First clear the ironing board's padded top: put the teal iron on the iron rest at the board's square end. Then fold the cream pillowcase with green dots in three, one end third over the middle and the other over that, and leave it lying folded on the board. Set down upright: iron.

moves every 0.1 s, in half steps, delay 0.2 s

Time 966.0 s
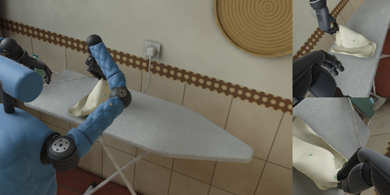C534 R471725624558581500434548558000t511541623i524547624m506554626r487548621e495703552 L398723605500600500413500451060t517491623i527415624m506415624r484415621e299684603

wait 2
R497498497500500503500
R488502495501500508500
R478506495501500517500
R475510495501498520500
R477510496501498520500
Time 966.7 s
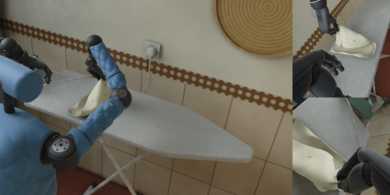C534 R469725624554584500432545558000t511541623i524547624m506554626r487548621e495703552 L398723605500600500413500451060t517491623i527415624m506415624r484415621e299684603

R481512494501498520500
R484512494501498520500
R488516492501498520500
R491516492501498520500
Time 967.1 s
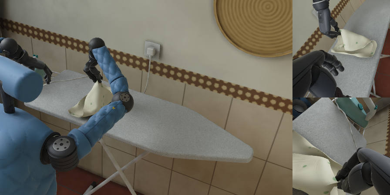C534 R463729623541591501425533557000t511541623i523547624m506553626r487548621e497708552 L398723605500600500413500451060t517491623i527415624m506415624r484415621e299684603

R494518492500498521500
R494522492499498520500
R495524493501498520500
R495522493503498518500e516528490
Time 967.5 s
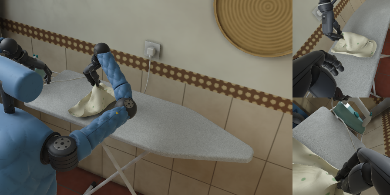C534 R461733622527596502420521556000t511541623i523547624m506553626r487548621e501714550 L398723605500600500413500451060t517491623i527415624m506415624r484415621e299684603

R500512494501498511500e509514492
hold
hold
hold
